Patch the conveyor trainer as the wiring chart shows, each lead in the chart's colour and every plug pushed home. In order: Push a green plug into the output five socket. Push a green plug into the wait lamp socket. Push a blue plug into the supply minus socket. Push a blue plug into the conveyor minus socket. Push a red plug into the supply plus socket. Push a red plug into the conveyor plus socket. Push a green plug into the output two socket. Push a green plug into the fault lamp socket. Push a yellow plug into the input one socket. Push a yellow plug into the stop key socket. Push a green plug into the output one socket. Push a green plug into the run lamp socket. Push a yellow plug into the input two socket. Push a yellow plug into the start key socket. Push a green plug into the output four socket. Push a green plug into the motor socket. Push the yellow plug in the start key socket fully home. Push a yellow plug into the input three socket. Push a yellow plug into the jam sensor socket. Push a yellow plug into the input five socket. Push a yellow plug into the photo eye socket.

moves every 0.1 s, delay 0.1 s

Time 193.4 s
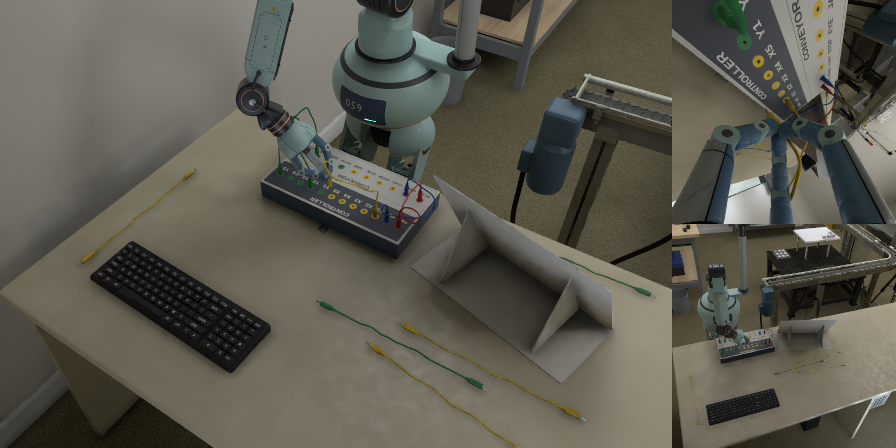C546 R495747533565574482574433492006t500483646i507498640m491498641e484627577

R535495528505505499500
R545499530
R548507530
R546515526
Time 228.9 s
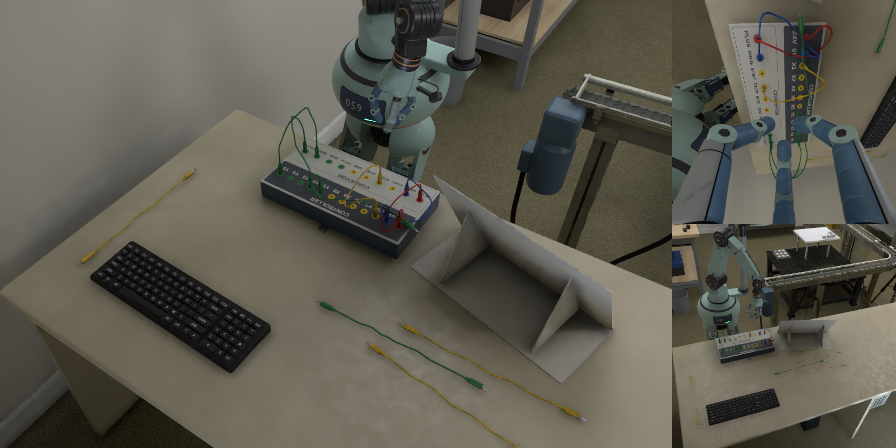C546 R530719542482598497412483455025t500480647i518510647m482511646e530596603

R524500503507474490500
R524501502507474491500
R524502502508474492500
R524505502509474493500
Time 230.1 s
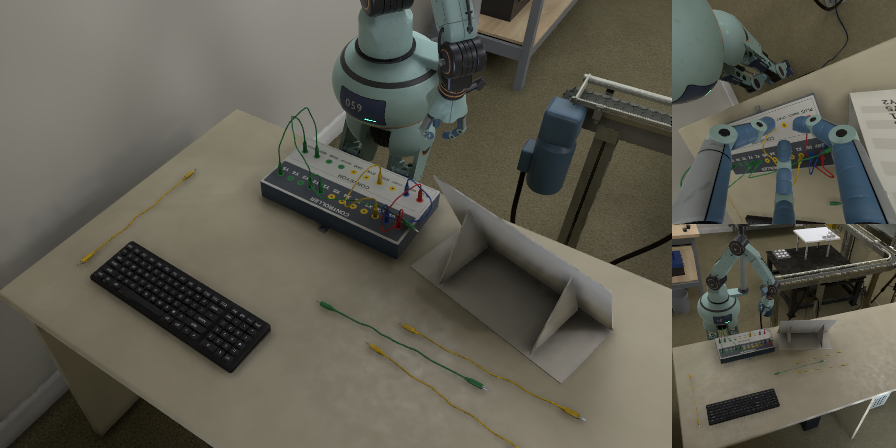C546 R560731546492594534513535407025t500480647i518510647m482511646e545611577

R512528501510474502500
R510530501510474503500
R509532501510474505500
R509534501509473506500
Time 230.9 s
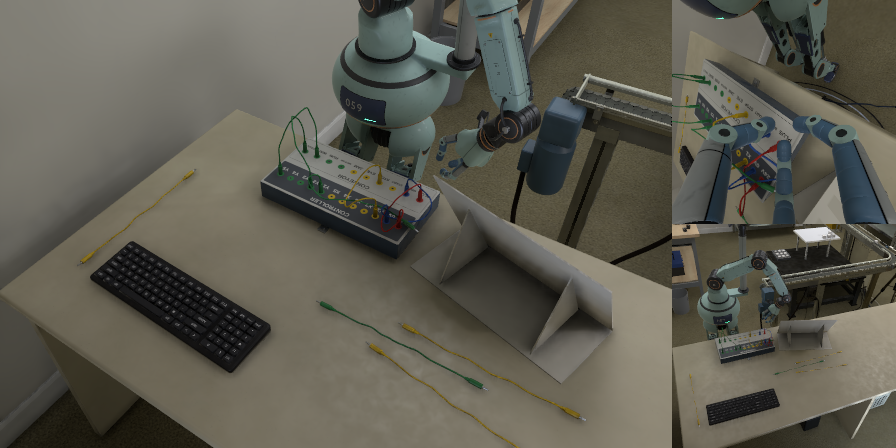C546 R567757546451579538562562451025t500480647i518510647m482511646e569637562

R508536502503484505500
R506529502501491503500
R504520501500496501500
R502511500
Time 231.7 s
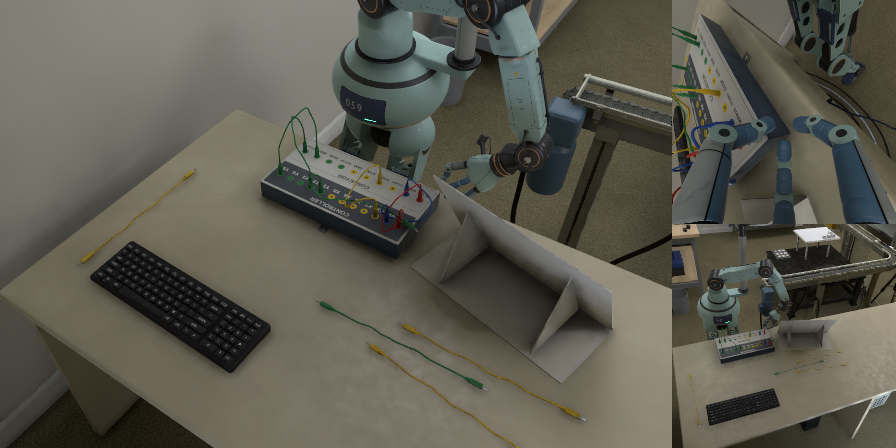C546 R571775547436572528566570471025t500480647i518510647m482511646e582656560

R502486492
R504480488
R504477485
R504479486
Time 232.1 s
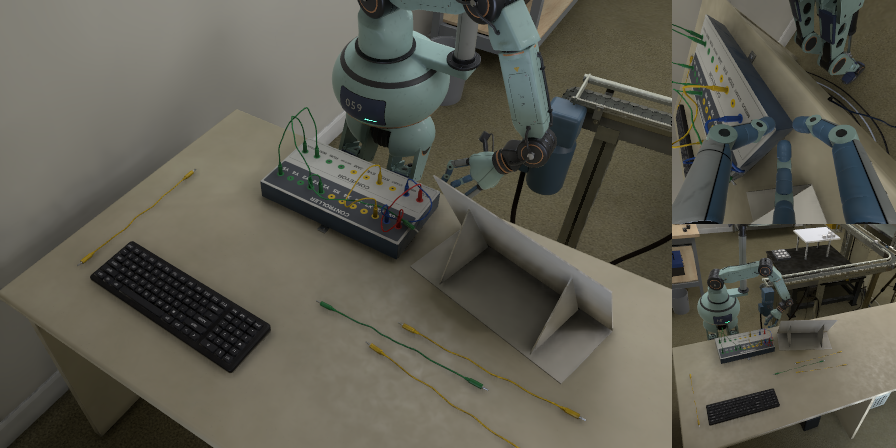C546 R572770544436572528566570471025t500480647i518510647m482511646e581653560

R503483490
R502490494
hold
hold
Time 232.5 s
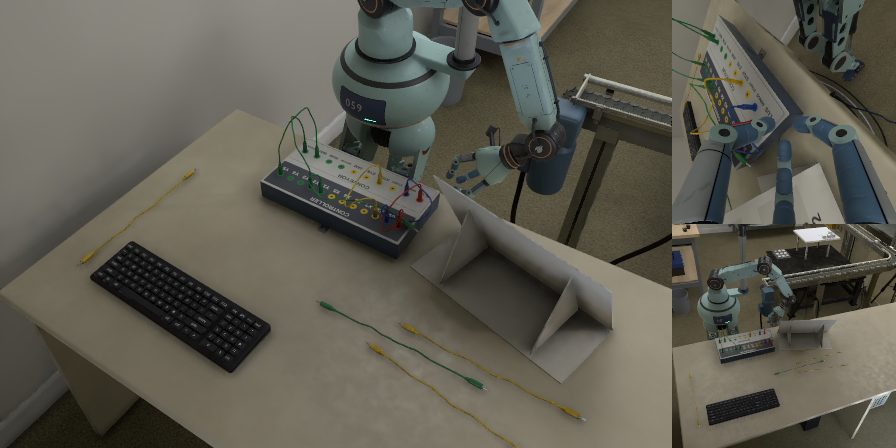C546 R574763539436572528566569471025t500480647i518510647m482511646e579649561

R498489499500504500500t500501500i499500500
R497476497500510499500t500507498i492495497m507496497
R496469496499518499500t500502500i498499500m502498500
R495467495499524499500t500508496i490494495m510494495
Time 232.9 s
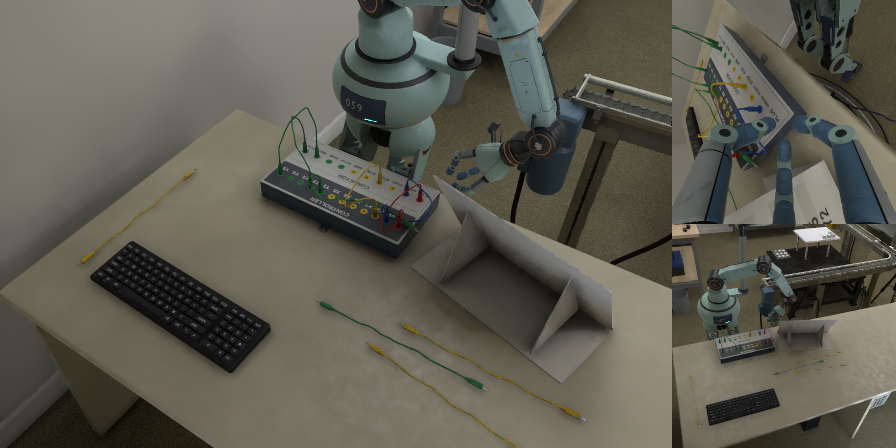C546 R573756539440573534563569464018t500483646i514508646m485509645e574644561

R495468495500527499500t500498501i502501502m499500502
R495470495500528499500t500498501i502501501
R495473496499528499500
R495476497499527499500
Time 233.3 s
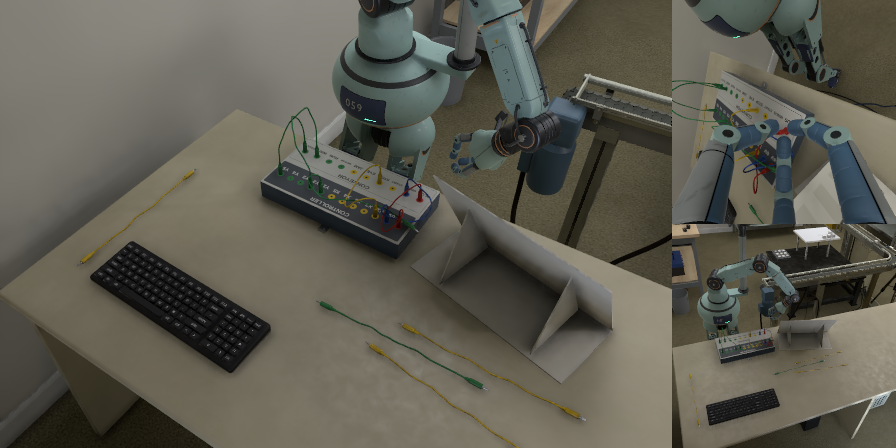C546 R571744537456574551548567444015t500484646i513507646m487507646e566639559

R494476496499528500500m499501500
R493477495499528500500
R493479495499528499500
R492480495499527500500
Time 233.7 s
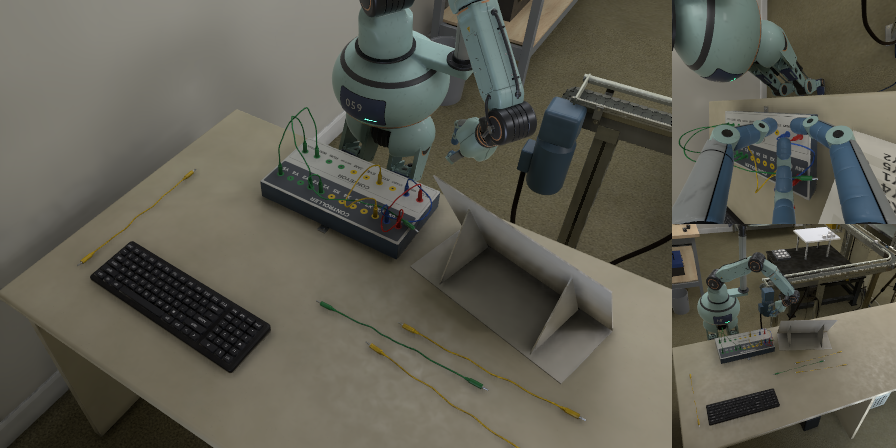C546 R570734536481576562521565427019t500482647i515508646m485509647e555633559

R490481494499527500500
R489482493498528500500
R488484492498528500500
R487485491499528500500
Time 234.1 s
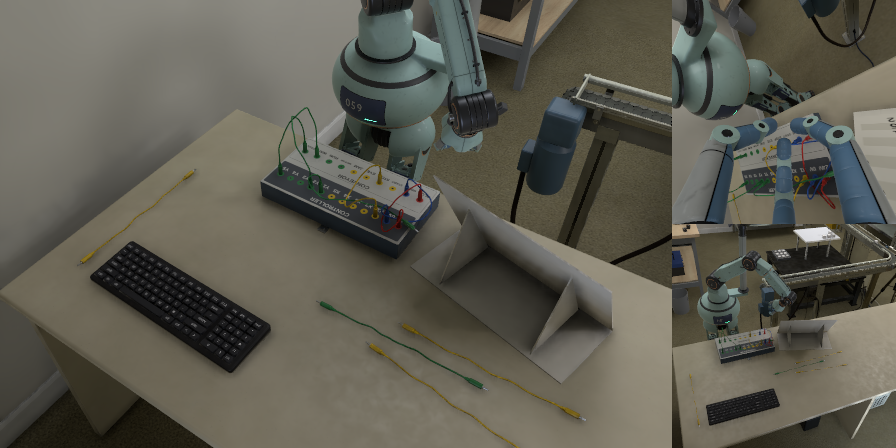C546 R566726534508577563490563423019t500482647i515508646m485509647e544626561

R485488490499527501500
R484491490498527501500
R483494490498527501500
R482496489499527501500
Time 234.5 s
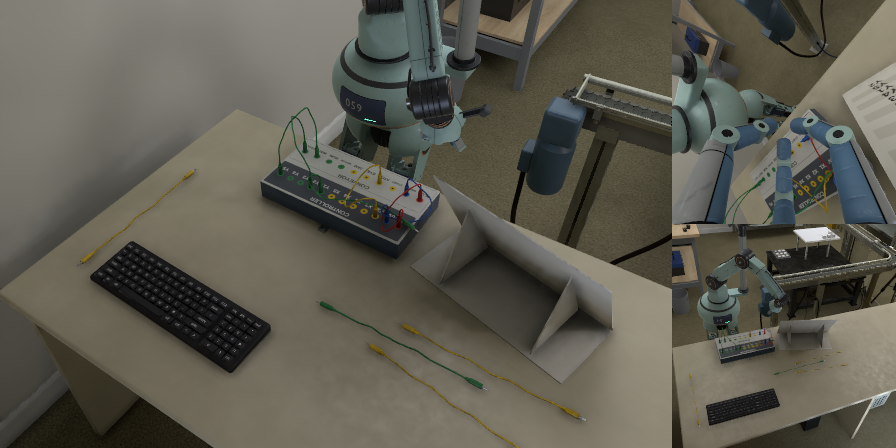C546 R561720529531579553459561432019t500482647i515508646m485509647e533620566

R483499488499527501500
R483501488499528501500
R482503489499527502500
R482506489499527502500
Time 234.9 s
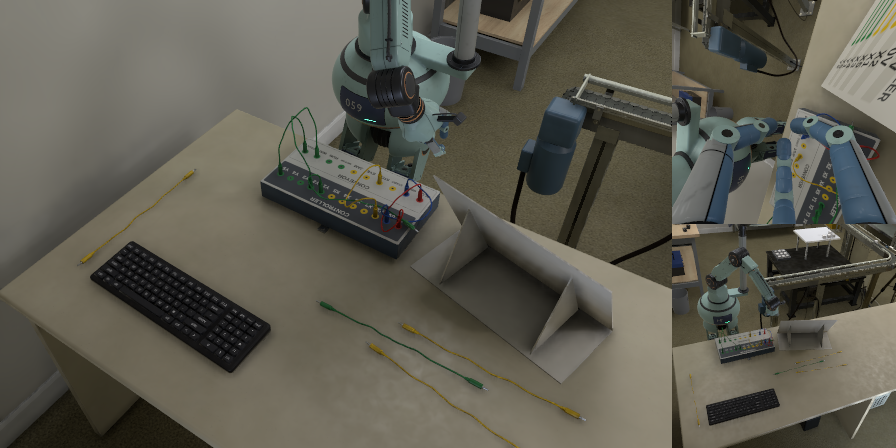C546 R554720524549580535434560454019t500482647i515508646m485509647e525616570

R484508490499527502500
R485511490499527502500
R486515491499527502500
R488519493500528502500
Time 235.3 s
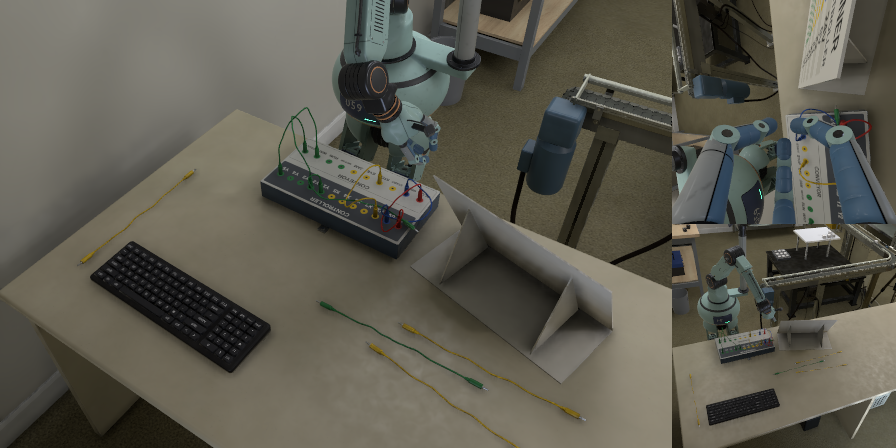C546 R546724518557582509419557488019t500482647i515508646m485509647e519613575

R491522494500527503500
R492525495500527503500
R494528496500527502500
R494531497500527502500
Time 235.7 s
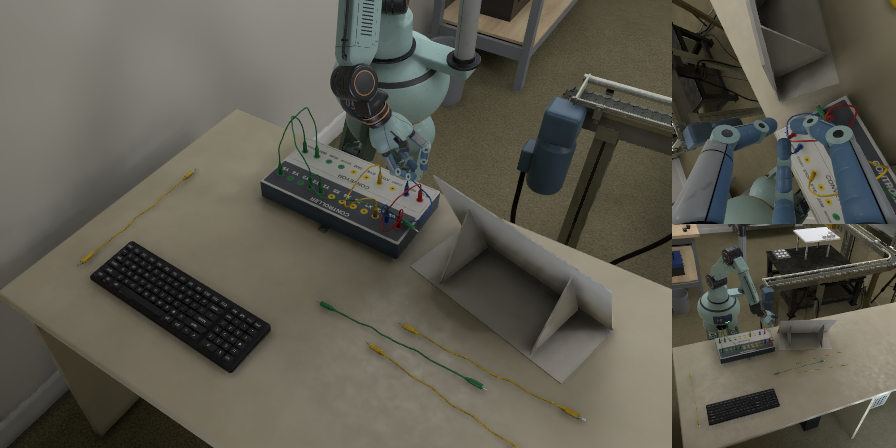C546 R542734515553584486419555522019t500482647i515508646m485509647e517614574

R495530498500521502500
R496526498500515502500
R497523498500508501500
R497517498
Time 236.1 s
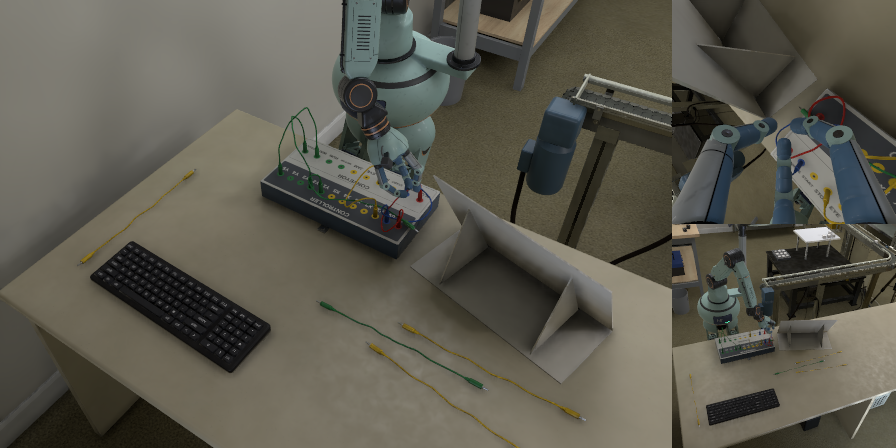C546 R540745513546585473428553544019t500482647i515508646m485509647e517617571

R498510499
hold
hold
hold
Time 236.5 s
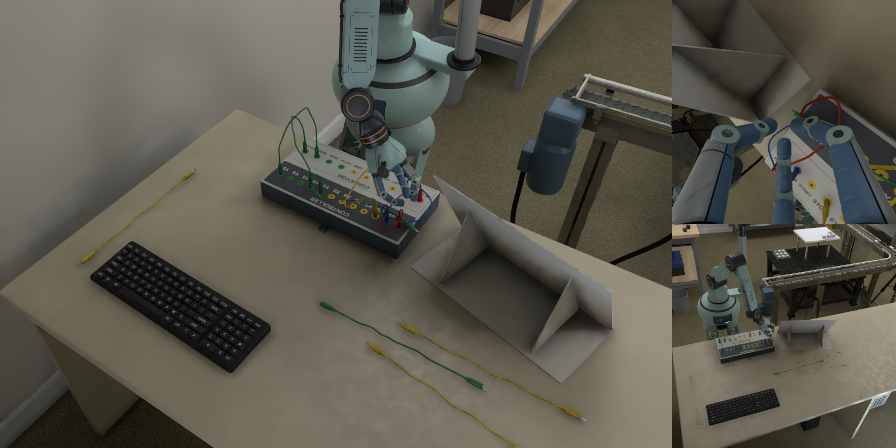C546 R539750513546585472428553545019t500482647i515508646m485509647e516620568

R504504499
R507510497500499501500
R510515496
R512519496
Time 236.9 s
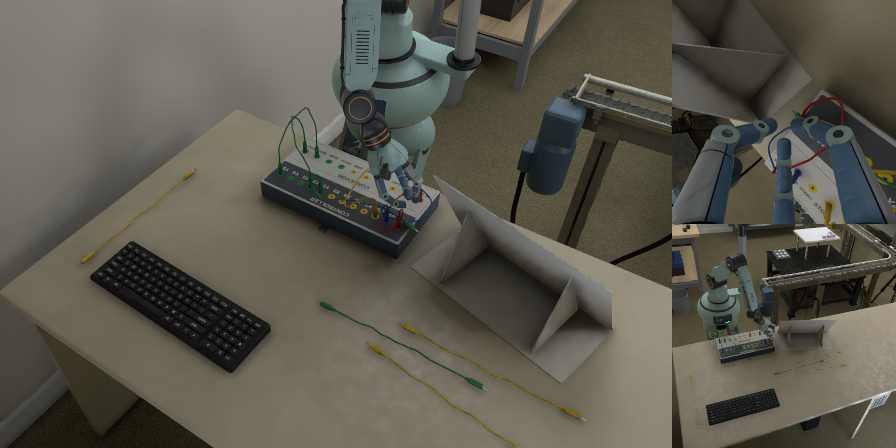C546 R541752512545585472428553544019t500482647i515508646m485509647e517621566

R509522498
R505524499500499500500
R502524499
R500525500i500501501
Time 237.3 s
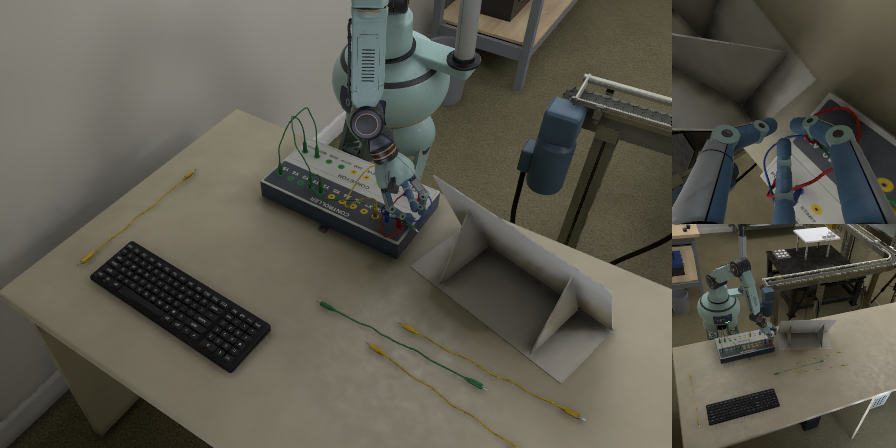C546 R544761511545585473427553544019t500482647i515508646m485509647e518628560

R500522501i501502501
R500518500
R500510500
hold
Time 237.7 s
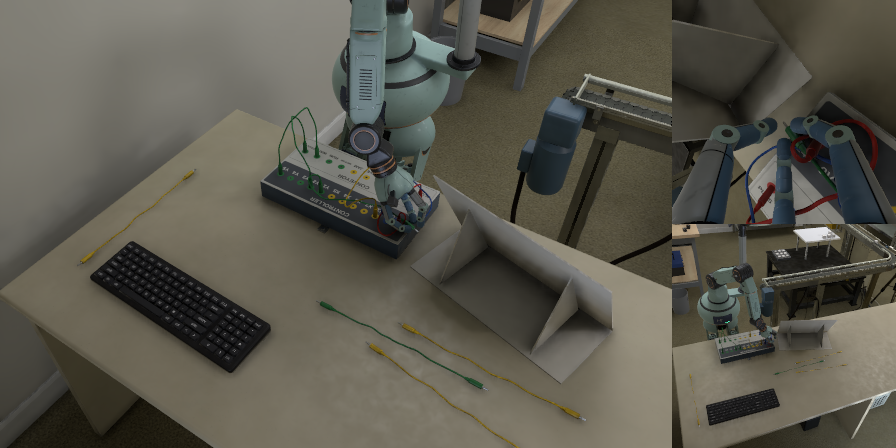C546 R545771511545585473427553544019t500482647i515509647m485509647e517636555

hold
Ri500504501m499503501
Ri490497499m511496498
Ri482492490m518492489
Ri484493491m516492490
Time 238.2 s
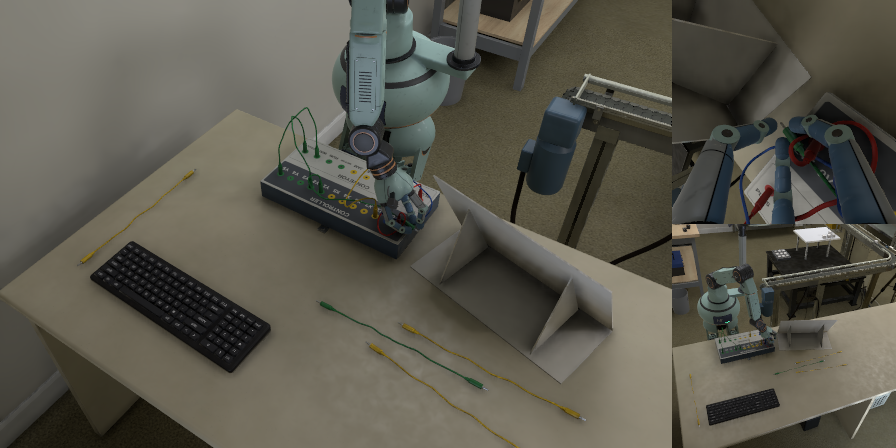C546 R544771511545585473427553543016t500482647i514506646m486506646e517636555

Rm513495491
Ri488500494m511500494
Ri488501495m511501495
hold
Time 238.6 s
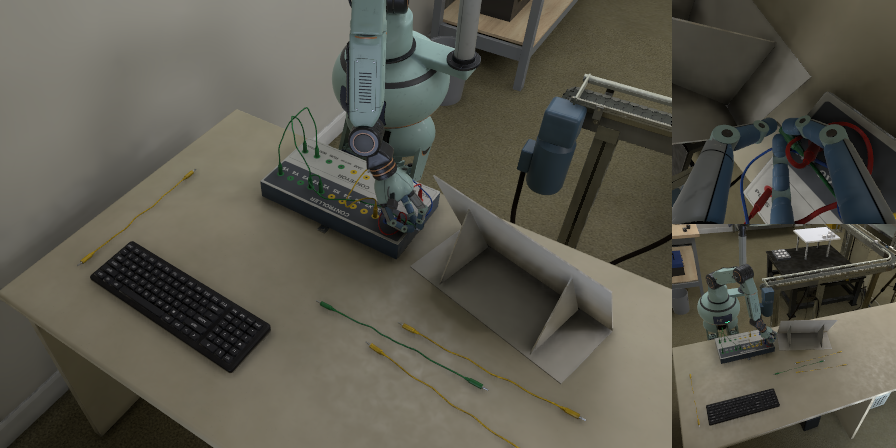C546 R545772511545585473427553544009t500482647i511500644m490500643e517637554

hold
hold
hold
R500491501
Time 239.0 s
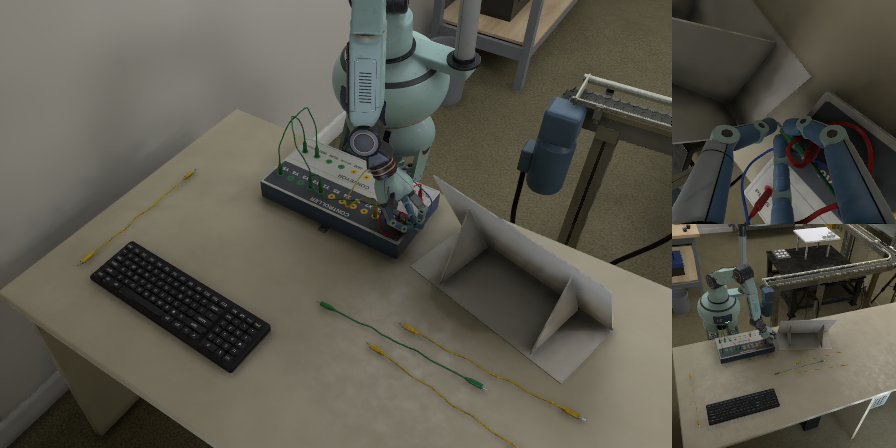C546 R545771511545585473427553544010t500482647i511501644m490501643e517636554

R500482502
R501473503
R501467504499500499500
R499463505499500498500
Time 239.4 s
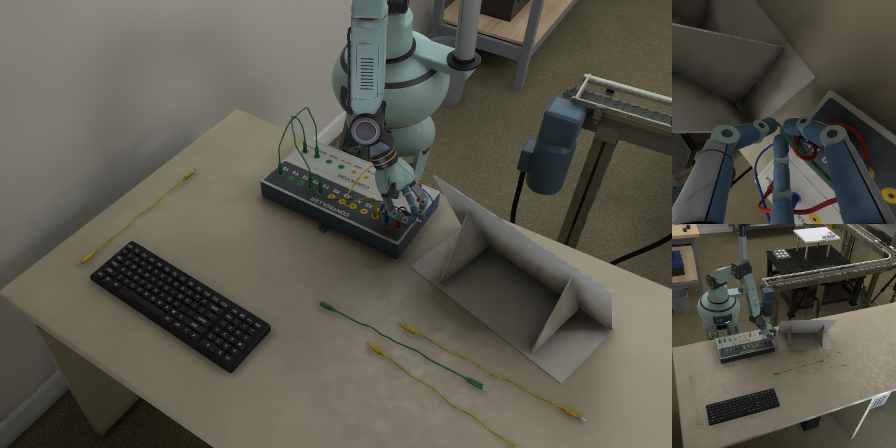C546 R545763512545585472427553543010t500482647i511501644m490502643e518631558

R498463506499499498500
R497464506499499498500
R496466506500499498500
R495471505500499498500
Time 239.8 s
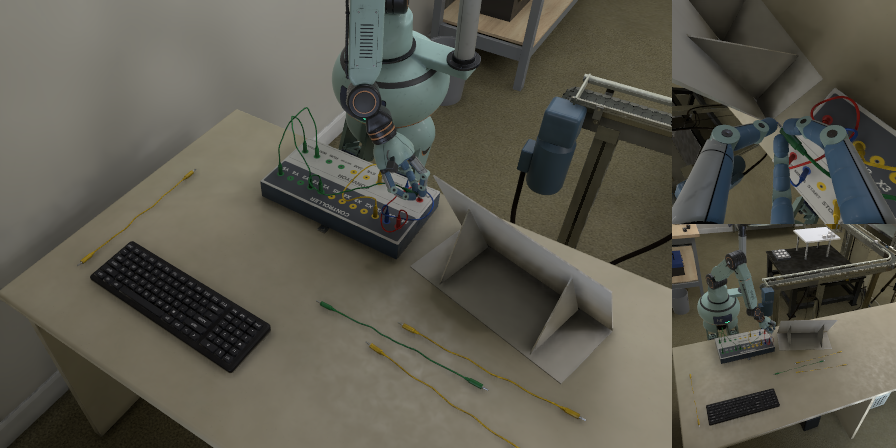C546 R544746515548583471428556542010t500482647i511502644m490502643e518618569

R495476504499499498500
R496483503
R497488502500500499500
R498494500
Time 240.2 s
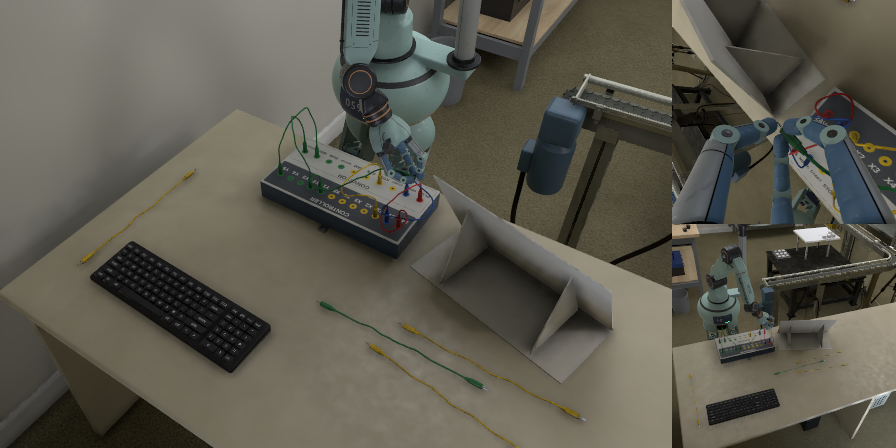C546 R542737516550582471429558540010t500482647i511502644m490502643e517612577

hold
hold
hold
hold
hold
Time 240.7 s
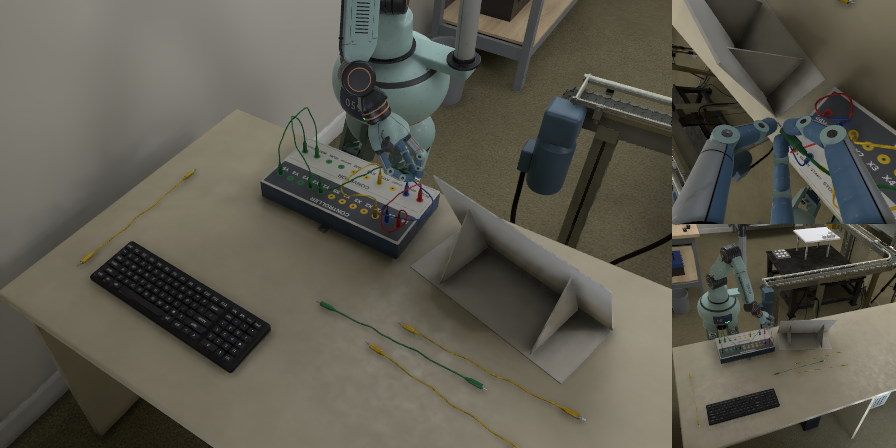C546 R542736516550582471429558541010t500482647i511502644m490502643e517611578

R491491496499499498500
R482483490499498497500
R472490477499499497500
R465502466498499496500
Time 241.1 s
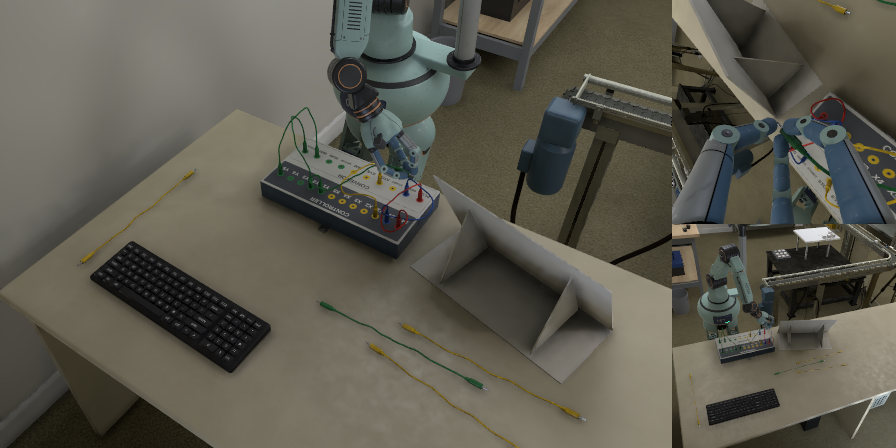C546 R536731513553580471430560539010t500482647i511502644m490502643e515610579

R462514460498499496500
R463522461497499496500
R470534470497499496500
R477545479497499496500
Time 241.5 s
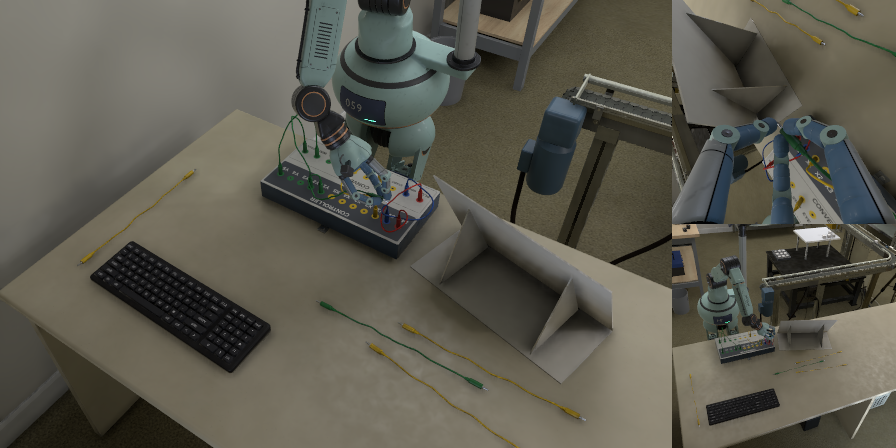C546 R521738497558576470433565536010t500482647i511502644m490502643e505622569

R485552487497499496500
R490557493498500497500
R493557495498500497500
R493556496498500498500
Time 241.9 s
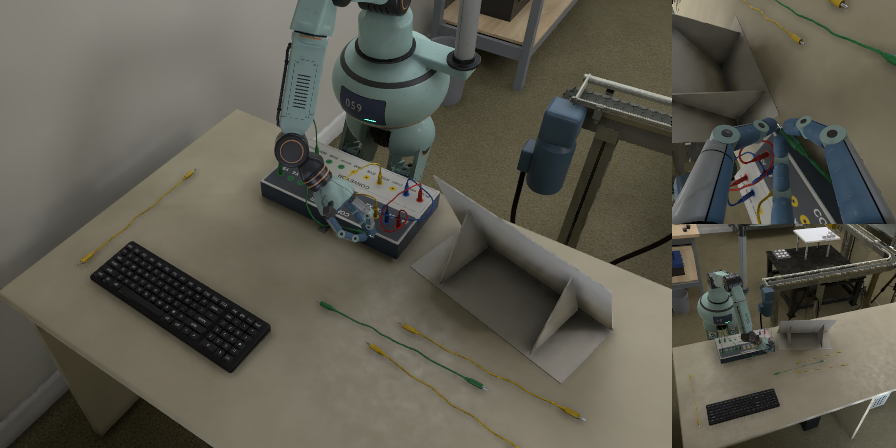C546 R515761492563571469437570533010t500482647i511502644m490502643e496643557

R494549497498500499500
R496540498
R497530498499501500500
R498520499
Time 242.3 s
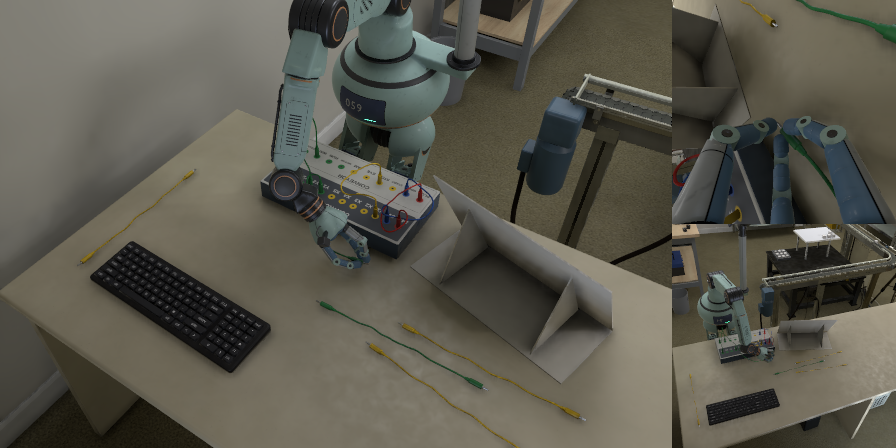C546 R512782490565569468438572531010t500482647i511502644m490502643e491665551

R499510500
R499503500500500500500
hold
hold
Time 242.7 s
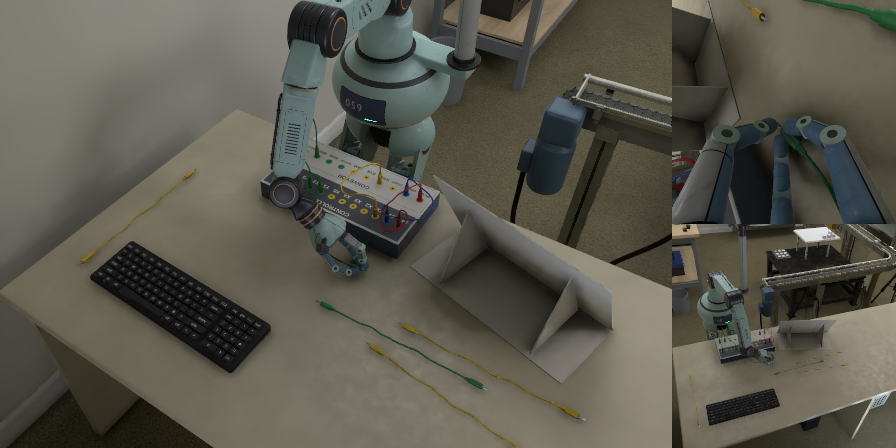C546 R511784490565569468438572531010t500482647i511502644m490502643e490668551

Ri491499496m508499496
Ri497500499m503500499
Rt500499500i501501500m499501500
Rt500496500i503502500m498502500
Rt500494500i504503500m496502500
Rt500492500i510508501m490508502
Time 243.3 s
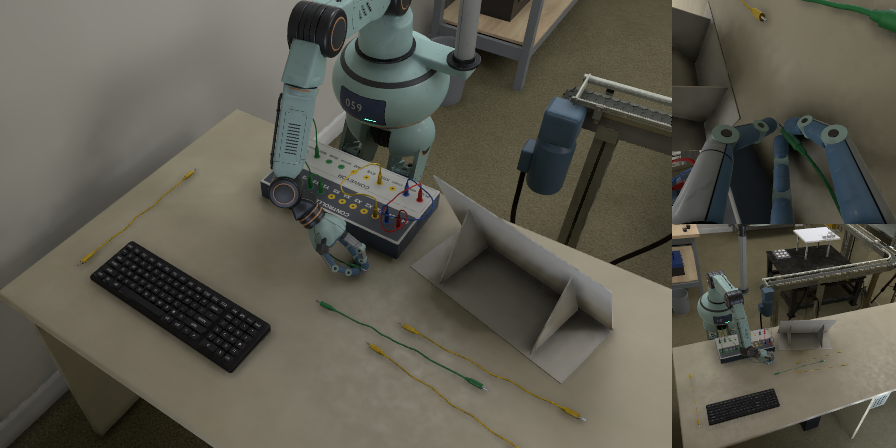C546 R511784490565569468438572531013t500481647i513503645m488502643e490668551

Ri509509502m490508503
Rt500497500m492508503
Ri503504501
Ri503504501m498503501
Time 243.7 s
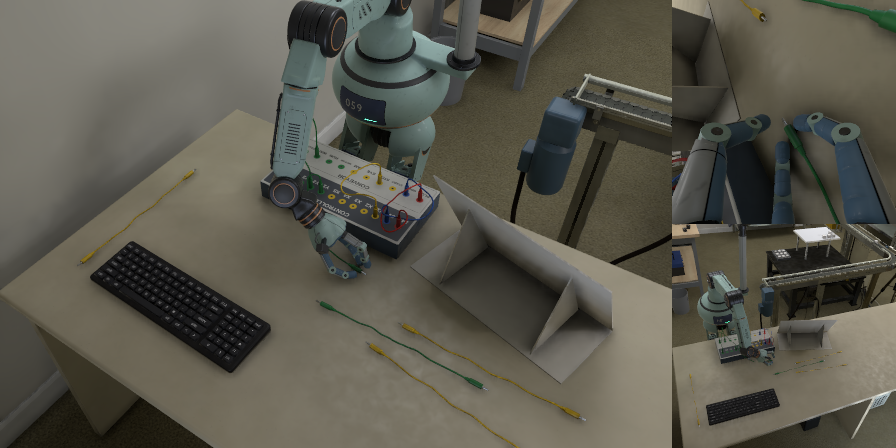C546 R512784490565569468438572531032t500474647i521510646m479510646e490668551

Ri503504501m498503501
Ri503505501m497504501
Rm497504501
Ri503506502m497505502
Ri503506502m497505502
Rm496505502
Ri504506502m496505501
R500501500m496506501
R500499500i504507502
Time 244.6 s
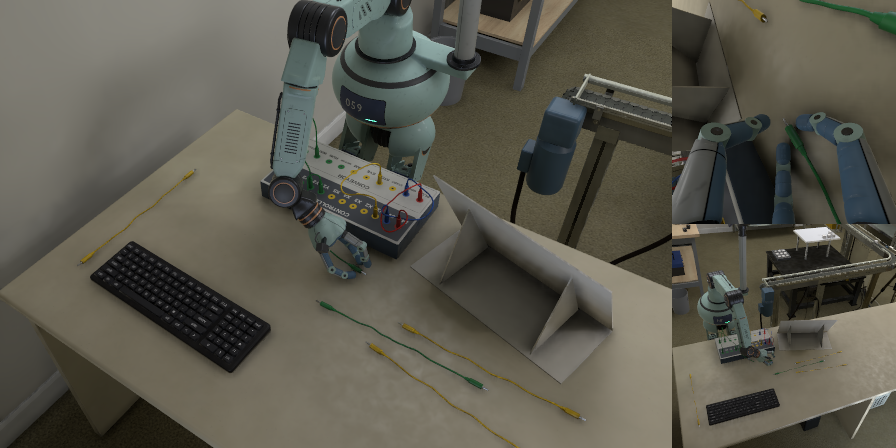C546 R512784490565569468438572531035t500473647i522512646m478512646e490667551

R499494500
R496487501
R493478503i501501500m500499500
R490472505i498496499m502497500
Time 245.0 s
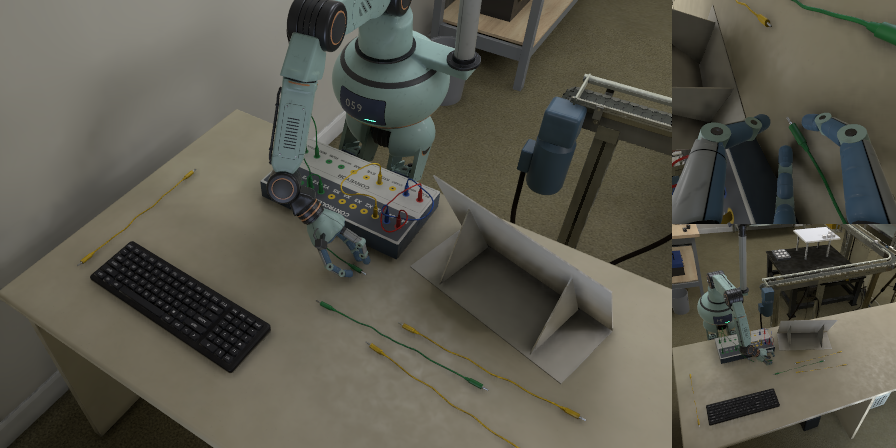C546 R510780490565569468438572531043t500474647i525518648m475517647e490665552

R486477507
R483487509500500499500m502498500
R480499510499500498500
R480509510499500498500
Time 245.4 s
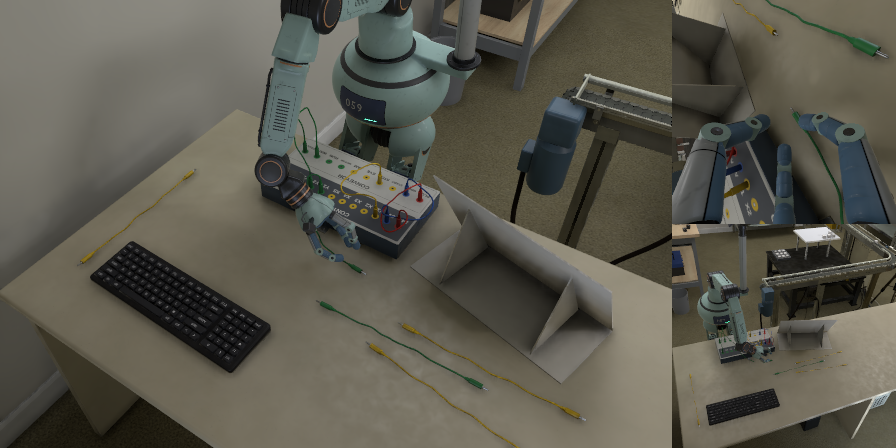C546 R504771494565569467439573531038t500473647i524514647m477514647e488657556

R484512508
R490510504500499499500
R495506503
hold
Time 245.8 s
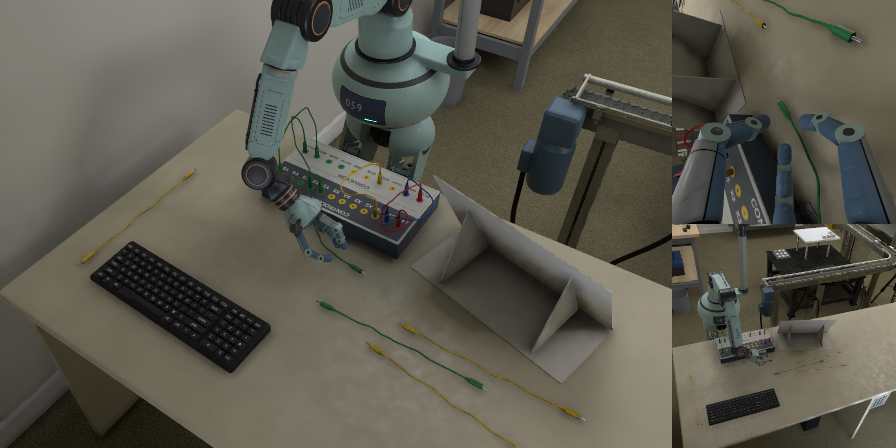C546 R498776497567567467440574530038t500473647i523514647m477514647e482662557

R500500500
hold
R501501500500501500500t500506500i494496500m505497500
R504502500500505500500t500510500i491494500
R508504499499509500500t500505500i495497500m505496500
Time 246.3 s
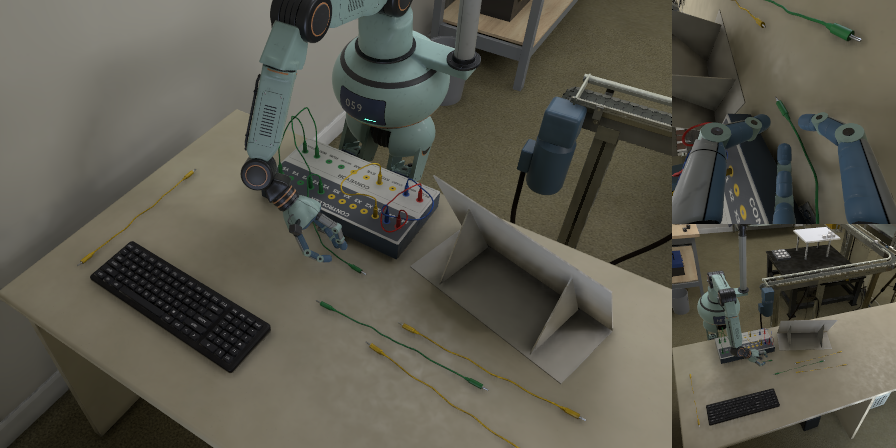C546 R498776497566567467440574530036t500475647i523513647m478513647e482662557

R512507497499512500500t500505500i495497500m505496500
R515510497500514500500t500503499i496498498m504497498
R514512495500510500500t500512495i485491492m514492492
R512512494500505501500t500505498i493496497m507496497
